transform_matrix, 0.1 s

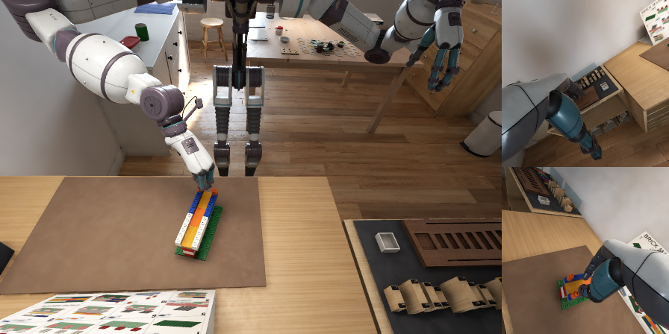R 679 -135 162, 0 0 -100, 83 56 0, 3, tips 21 41 153, 24 75 155, 9 54 93. L 455 544 412, 0 0 -100, -100 0 0, 119, tips 21 13 152, 30 -130 154, 6 -130 154. Base. Camera 1140 -51 748, -66 9 -74, 6 100 6
right matrix: -0.564 0.825 0.002 0.679 0.825 0.564 0.001 -0.135 0.000 0.002 -1.000 0.162; gripper: 0.003; thumb: 0.021 0.041 0.153; index: 0.024 0.075 0.155; middle: 0.009 0.054 0.093
left matrix: -0.001 -1.000 0.000 0.455 -1.000 0.001 -0.001 0.544 0.001 0.000 -1.000 0.412; gripper: 0.119; thumb: 0.021 0.013 0.152; index: 0.030 -0.130 0.154; middle: 0.006 -0.130 0.154
base: 0.000 0.000 0.000

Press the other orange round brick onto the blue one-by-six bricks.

right matrix: -0.564 0.826 0.002 0.674 0.826 0.564 0.002 -0.139 0.000 0.003 -1.000 0.187; gripper: 0.014; thumb: 0.021 0.034 0.153; index: 0.023 0.083 0.155
left matrix: -0.001 -1.000 0.001 0.455 -1.000 0.001 -0.001 0.544 0.001 -0.001 -1.000 0.412
